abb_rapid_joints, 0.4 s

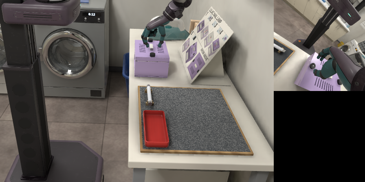R joints 17 72 42 75 149 -85 29, 490 64 167, 0 0 -100, -100 0 0, 40, tips 15 19 125, 23 74 125, 6 74 125, -10 40 66, -22 39 60. Torso joints 878. Base. Camera 369 -1260 685, 4 86 -50, 100 -1 5
MoveAbsJ [16.5,71.6,42.4,74.9,149.1,-84.6,29.4], vmax, fine, tool0;
g_MoveTo 39.7;
Set_thumb [15.0,19.4,124.5];
Set_index [23.3,74.1,125.1];
Set_middle [5.8,74.1,125.4];
Set_ring [-10.1,40.0,66.2];
Set_little [-21.6,39.1,59.6];
Set_torso [877.7];
Set_base [0.0,0.0,0.0];

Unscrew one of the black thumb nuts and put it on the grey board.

MoveAbsJ [16.7,77.0,43.9,73.1,144.4,-83.1,31.1], vmax, fine, tool0;
g_MoveTo 39.6;
Set_thumb [15.0,19.3,124.5];
Set_index [23.7,75.0,125.4];
Set_middle [5.8,74.2,125.4];
Set_ring [-10.2,40.0,65.5];
Set_little [-21.0,39.1,58.9];
Set_base [0.0,0.2,0.0];
